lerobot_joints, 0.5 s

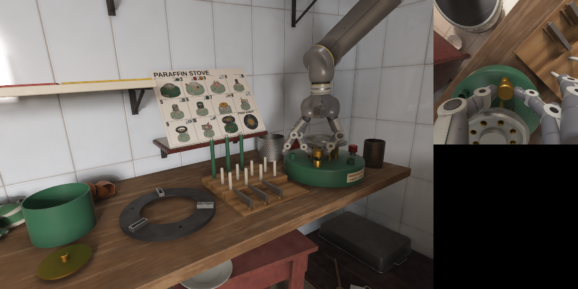R joints 22 40 39 100 -48 59 -46, 615 71 125, 0 0 -100, 48 88 0, 25, tips 0 -26 175, 30 101 174, 0 22 177, -30 99 175. Torso joints 805. Base. Camera -77 487 355, 96 -12 -25, -14 -99 -6
{"j1.pos": 21.6, "j2.pos": 40.3, "j3.pos": 38.6, "j4.pos": 100.4, "j5.pos": -47.7, "j6.pos": 59.0, "j7.pos": -45.7, "grip.pos": 16, "thumb_x.pos": 0.0, "thumb_y.pos": -25.8, "thumb_z.pos": 174.8, "index_x.pos": 30.3, "index_y.pos": 100.8, "index_z.pos": 174.2, "middle_x.pos": 0.0, "middle_y.pos": 22.4, "middle_z.pos": 176.7, "ring_x.pos": -30.3, "ring_y.pos": 98.5, "ring_z.pos": 175.1, "t1.pos": 804.7, "forward.pos": 0.0, "left.pos": 0.0, "turn_left.pos": 0.0}

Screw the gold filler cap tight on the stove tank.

{"j1.pos": 21.3, "j2.pos": 41.3, "j3.pos": 37.9, "j4.pos": 100.7, "j5.pos": -48.1, "j6.pos": 57.5, "j7.pos": -44.7, "grip.pos": 7, "thumb_x.pos": 0.0, "thumb_y.pos": -6.2, "thumb_z.pos": 167.2, "index_x.pos": 30.3, "index_y.pos": 101.4, "index_z.pos": 173.7, "middle_x.pos": 0.0, "middle_y.pos": -6.6, "middle_z.pos": 164.4, "ring_x.pos": -30.3, "ring_y.pos": 98.7, "ring_z.pos": 175.2, "t1.pos": 804.7, "forward.pos": 0.0, "left.pos": 0.0, "turn_left.pos": 0.0}
